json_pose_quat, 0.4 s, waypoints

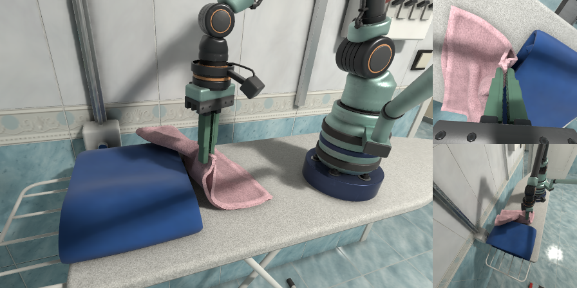R 254 236 995, 2 2 -100, 35 94 3, 4. Camera 69 610 1244, 36 -81 -47, -90 -43 5
{"arm": {"position": [0.254, 0.236, 0.995], "rotation": [0.009, 0.179, 0.984, 0.012], "gripper": 0.004}}

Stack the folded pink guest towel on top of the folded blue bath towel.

{"arm": {"position": [0.286, 0.315, 0.999], "rotation": [-0.021, 0.311, 0.949, -0.046], "gripper": 0.000}}
